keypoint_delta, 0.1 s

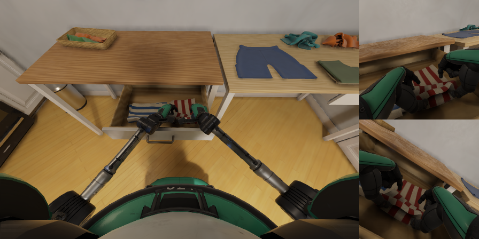R 66 553 364, -16 96 22, -1 -22 97, 28, tips 15 17 125, 15 76 125, 6 44 74, -10 40 66, -22 39 59. L -17 555 370, 53 83 19, 1 22 -97, 27, tips 15 -17 125, 15 -76 125, 6 -43 74, -10 -41 66, -21 -39 60. Base. Head 0 52. Camera 1295, 0 85 53, 100 0 0

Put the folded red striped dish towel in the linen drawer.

R500499500500499504500501495t500500500i500500500m500499500r500500499l500500500 L500499500500498504500500495t500501500i500500500m500500500r500500499l500500500 B500500500 E500500
